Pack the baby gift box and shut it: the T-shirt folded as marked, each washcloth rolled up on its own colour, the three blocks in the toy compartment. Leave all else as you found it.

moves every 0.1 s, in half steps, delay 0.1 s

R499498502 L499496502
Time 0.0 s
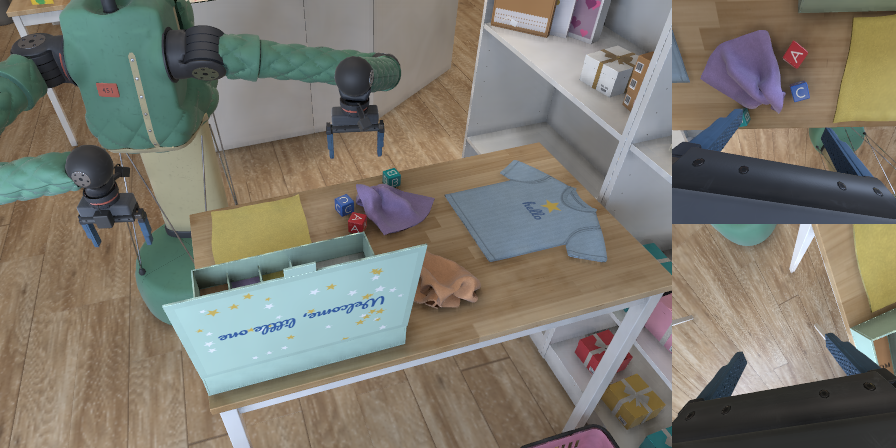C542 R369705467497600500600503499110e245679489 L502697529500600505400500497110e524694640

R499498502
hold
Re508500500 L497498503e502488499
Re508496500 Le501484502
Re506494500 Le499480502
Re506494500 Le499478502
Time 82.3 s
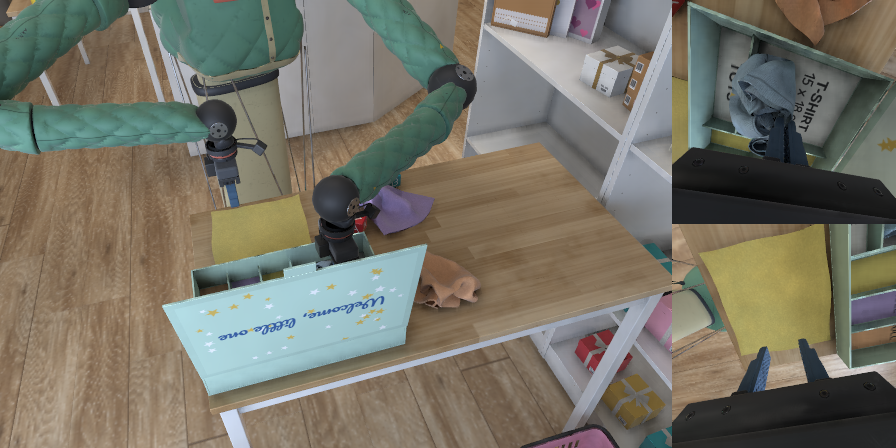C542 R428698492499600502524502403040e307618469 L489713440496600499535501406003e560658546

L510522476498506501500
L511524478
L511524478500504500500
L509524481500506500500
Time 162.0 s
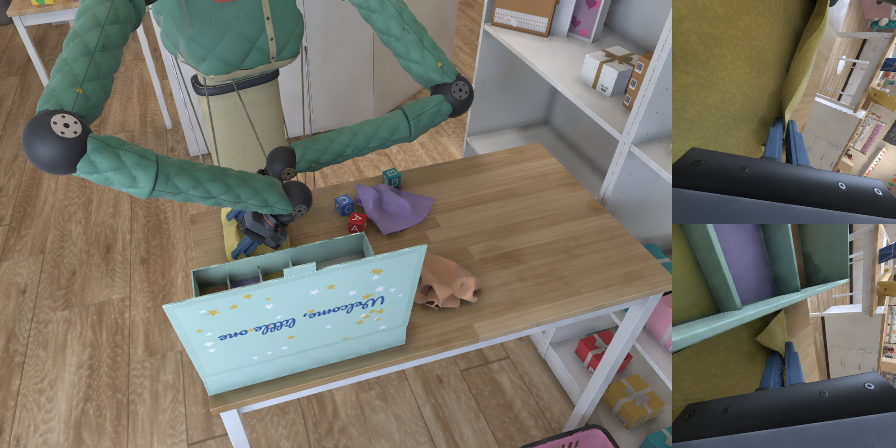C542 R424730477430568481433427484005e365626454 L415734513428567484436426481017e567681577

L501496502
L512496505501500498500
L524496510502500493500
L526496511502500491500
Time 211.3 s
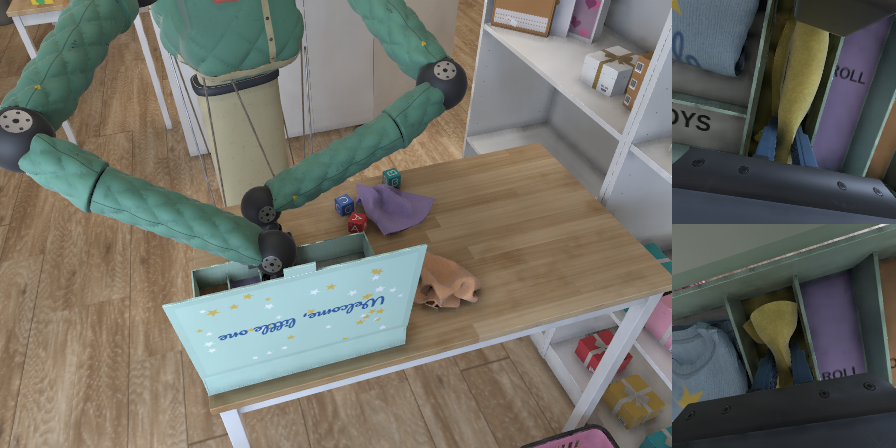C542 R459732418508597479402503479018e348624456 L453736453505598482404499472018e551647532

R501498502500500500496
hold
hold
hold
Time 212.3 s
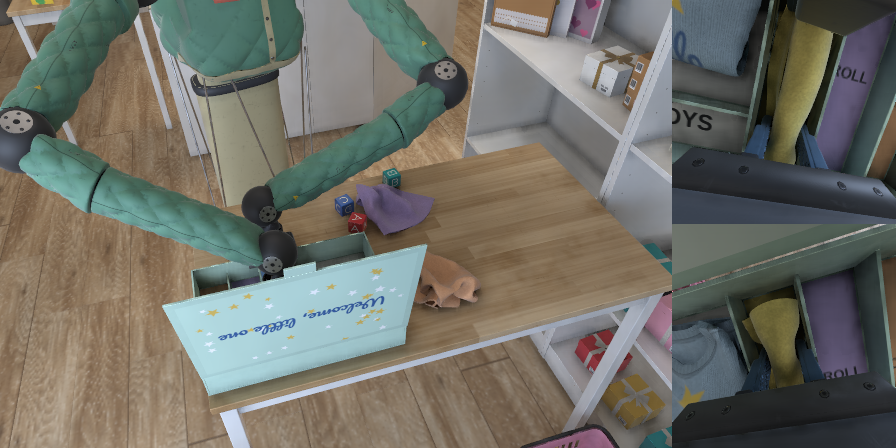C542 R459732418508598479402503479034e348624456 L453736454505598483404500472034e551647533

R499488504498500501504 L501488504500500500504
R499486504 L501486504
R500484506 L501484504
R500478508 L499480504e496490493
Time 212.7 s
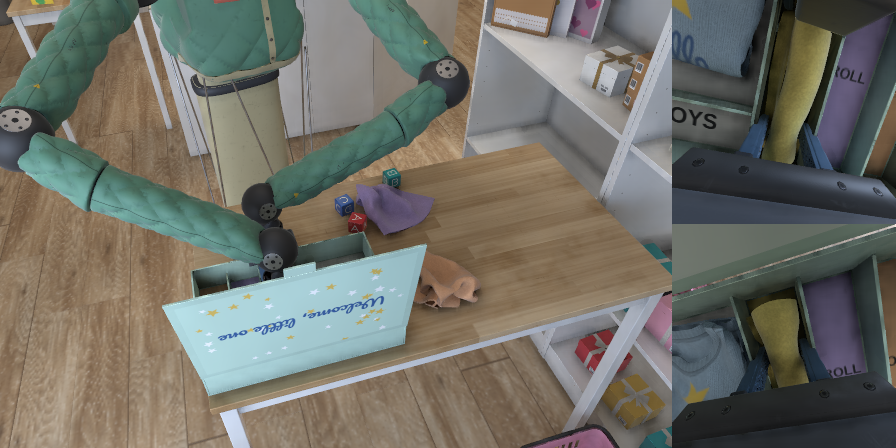C542 R460730418508597478402503479042e348623455 L454734454505598483404500472042e552646533

R500472508 L500474506
R501464510 L498464509
R499458511 L499458511
R499450513e501478496 L499452511
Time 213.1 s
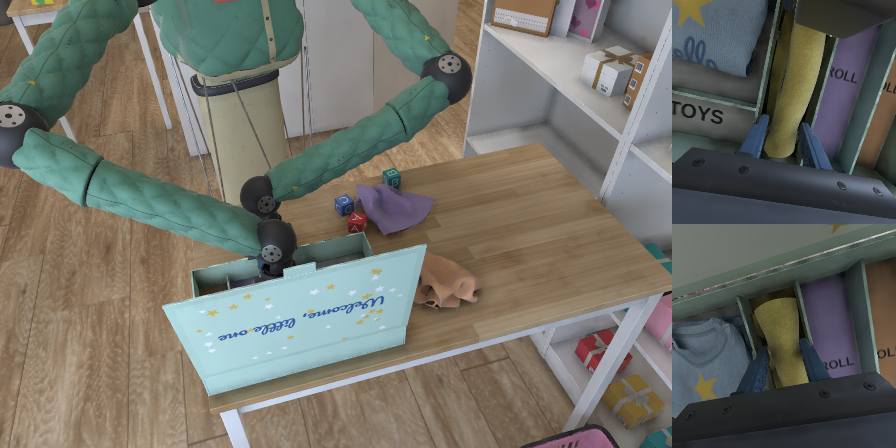C542 R459725419508597479402503479042e346620455 L453729455505598483404500472042e553643532

R498448515 L498448515
R497442519 L496444522e507474494
R496440522 L496440524
R497434526 L497434526
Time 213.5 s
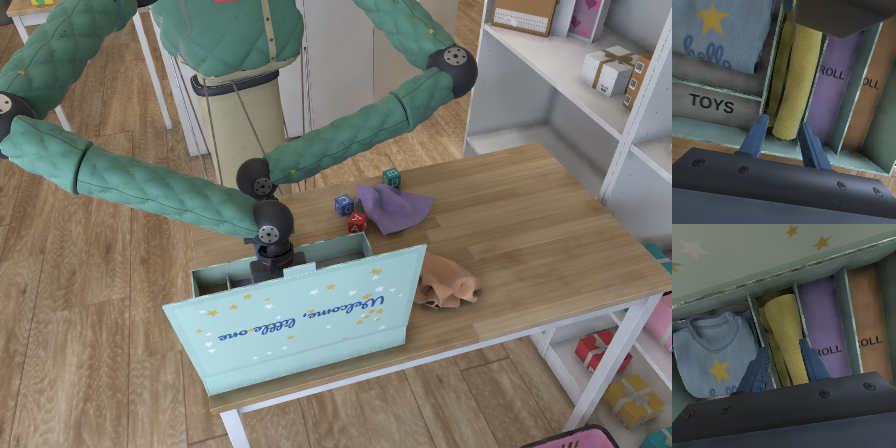C542 R459715422508597478402503479042e343614455 L453718458505598483404500472042e556638532

R497436528 L495438526
R499456519 L499456517
hold
hold
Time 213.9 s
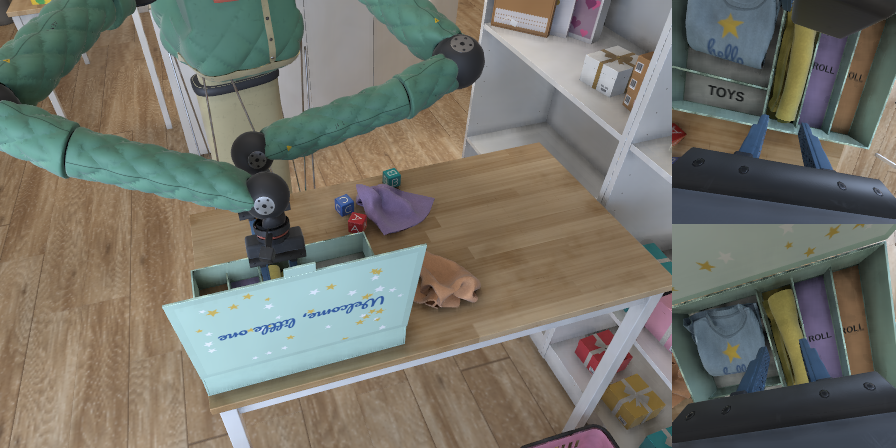C542 R458703426508597478402503479042e339609455 L452706462505598482404499472042e558633532

hold
hold
hold
L500496506
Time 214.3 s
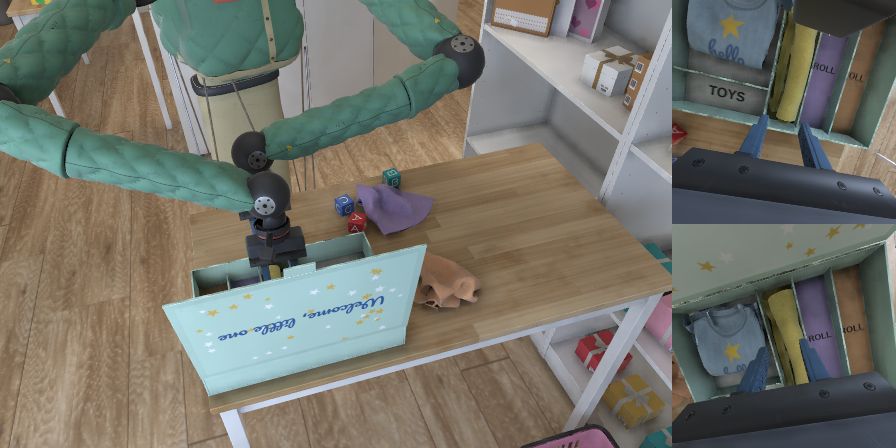C542 R458703426508597479402503479042e340609455 L452707462505598483404500472042e558633532

R502494506 L502494506
hold
hold
hold
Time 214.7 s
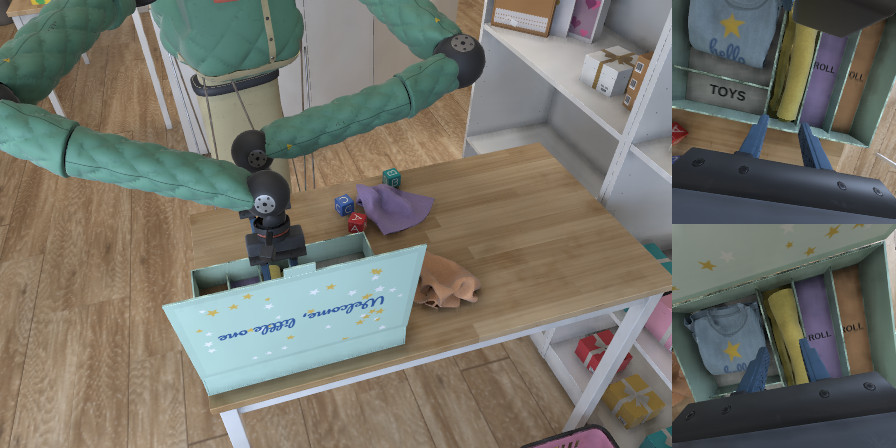C542 R458703427508597479402503479042e340609455 L452706462505598483404500472042e558633532

R491486507507498502500 L529494521502500499500e523496516
R482474511514498504500 L559490540504498501500e550490536
R481466514514498504500 L574488550505498503500e563488549
R483468515514498504500 L570490551505498503500
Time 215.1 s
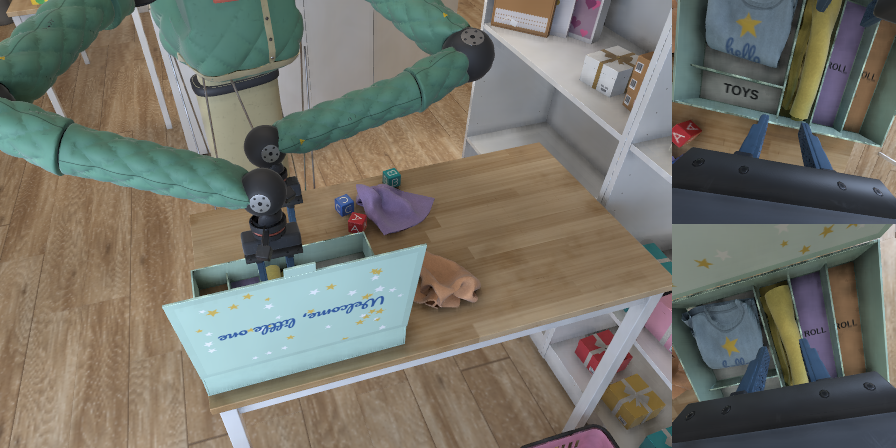C542 R456700427506599485403503478042e338607455 L460705467504599485404500471042e564631536

R483468513516498504500 L572492548504498501500
R484470511516498504500 L569496547504498501500
R489474513516498504500 L572498548506498500500
R492476517516498504500e513494496 L572498550507498502500e554490560
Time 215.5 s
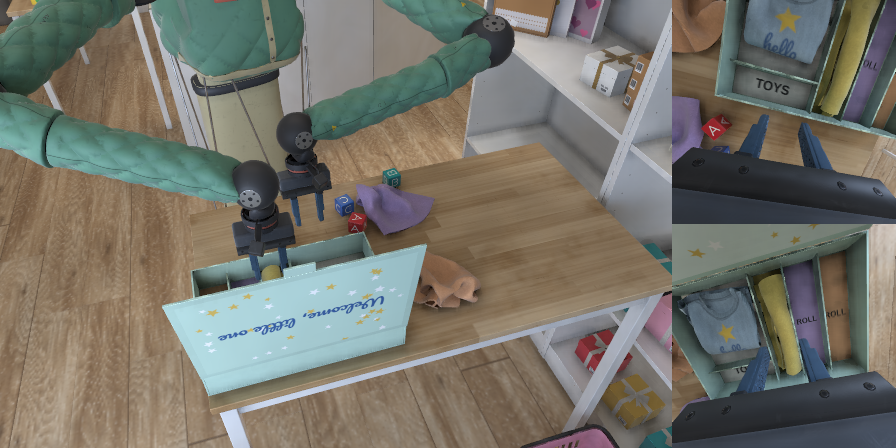C542 R452693429504600496403502476042e335605456 L475704477503599488405500470042e578630548

R495478518516498506500 L572496550507498502500e552486560
R495478520518500505500 L575494552504496501503e549488563
R495480520521500507500 L572494550504496501500e547488564
R495480520521500507500 L570496551507498502500
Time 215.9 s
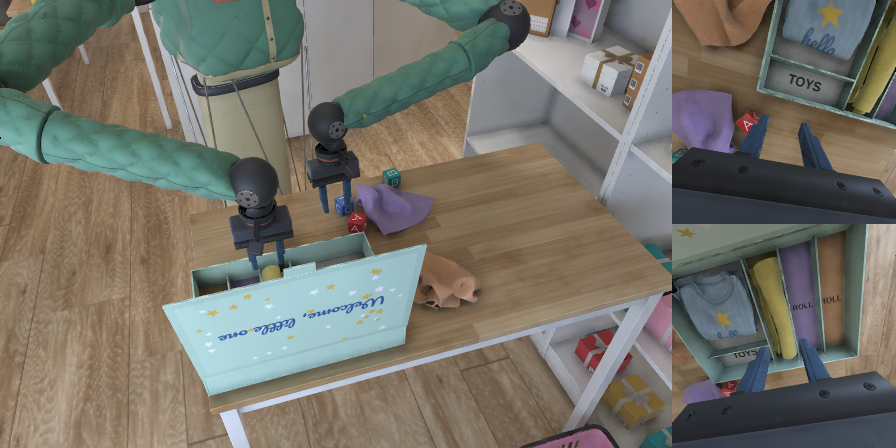C542 R451690433500600509403502476042e335603456 L491704488503600492405500468042e590627562

R495480520521500507500 L574500550507498502497
R495480520521500507500 L582504554504498501500
R498482521520500505500 L583508558504498501500e542490582
R498482523520500505503 L586510563504498501500e541486588
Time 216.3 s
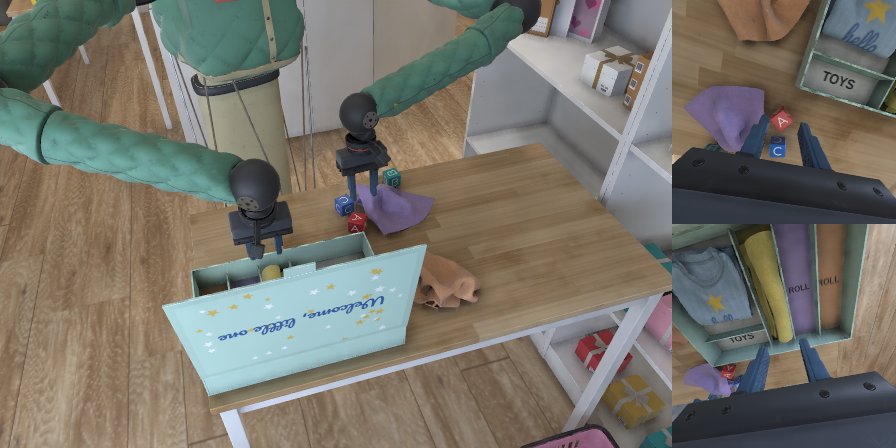C542 R450686436495597524403501476042e337603455 L507705499501600496406500466040e600625579

R496482522521500507500 L586510563504498501500e537484589
R496482522521500507500 L587512565504498501500e532488591
R498484523520500505500 L584518562504498501500e526490586
R498484523520500505500 L581522558504496501500
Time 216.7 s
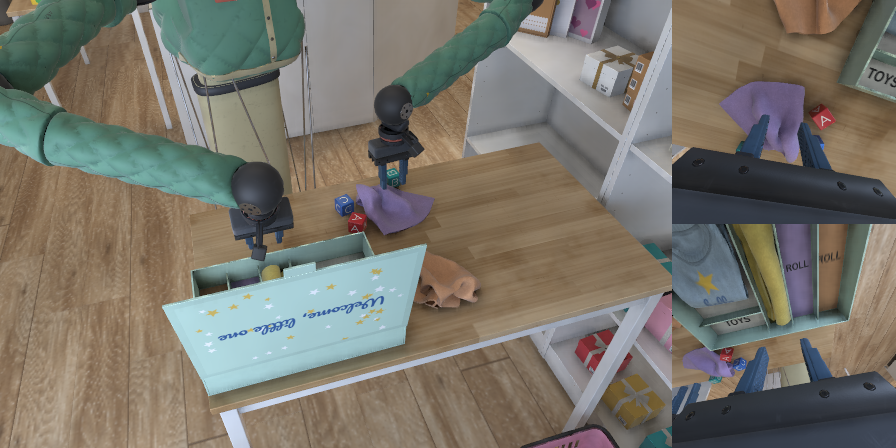C542 R450683440492592538403501476045e339603455 L526708512500600499406500465040e609621600

R498486523522500506500 L573522554505496503500
R498486523522500506500 L565520548507498502500
R499486525521500507500 L555520541506498500500
R498486523520500505500 L542522530
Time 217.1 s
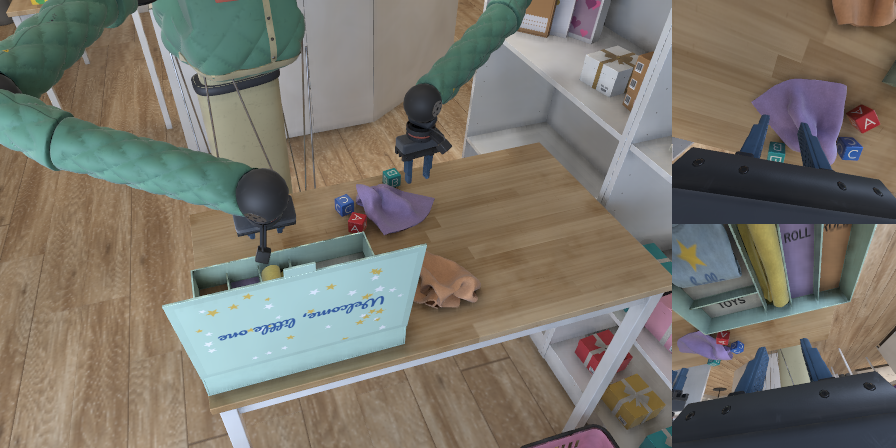C542 R450680445488584552403500476045e341606454 L542713523498600503407500463040e613619619

R499488525520500505500 L532528524502498499500e502498516
R499490527520500505505 L526534520e500504508
R502490529521500507500 L523540516e497514503
R506492528521500507500 L519548515e498516501
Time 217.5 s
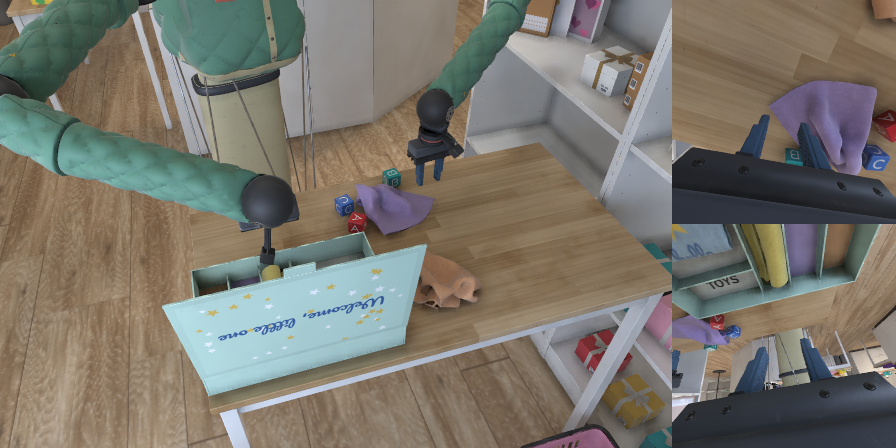C542 R451679450485575564403500477045e344608454 L549720528498600504408500462040e614619626

R508492529521500507500 L514552513
R506494528518500505500 L505548509
R503496518511500503500 L500530506
hold
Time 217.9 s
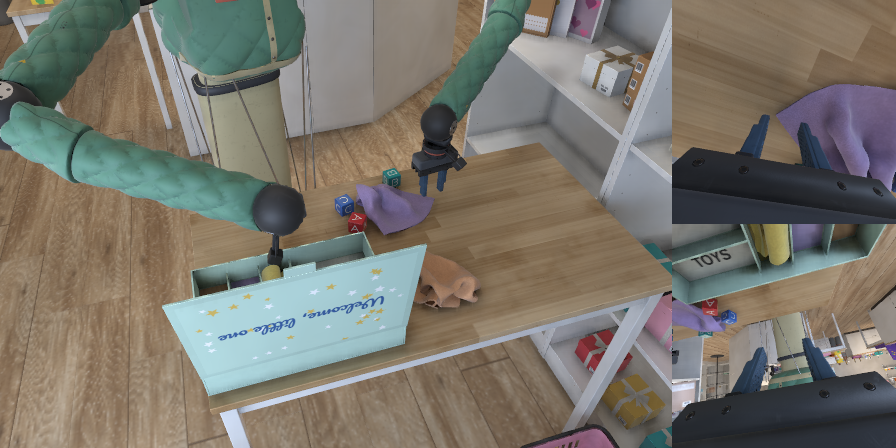C542 R453678456482565574403499477050e348611454 L552731530498600504408500462040e613622627

hold
hold
hold
hold
